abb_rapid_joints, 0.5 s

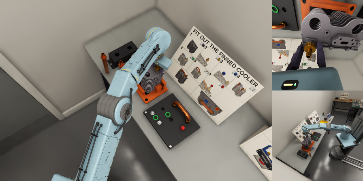R joints -3 66 -31 35 -3 101 -26, 766 -61 207, 0 0 -100, 33 94 0, 40. Torso joints 576. Base. Camera 233 -139 1081, 40 12 -91, 30 -95 0
MoveAbsJ [-2.9,66.0,-30.5,34.6,-3.2,100.6,-25.8], vmax, fine, tool0;
g_MoveTo 39.6;
Set_torso [576.0];
Set_base [0.0,0.0,0.0];

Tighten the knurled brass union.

MoveAbsJ [-1.5,59.7,-19.7,46.2,-9.5,91.3,-80.2], vmax, fine, tool0;
Set_base [0.1,0.0,0.0];
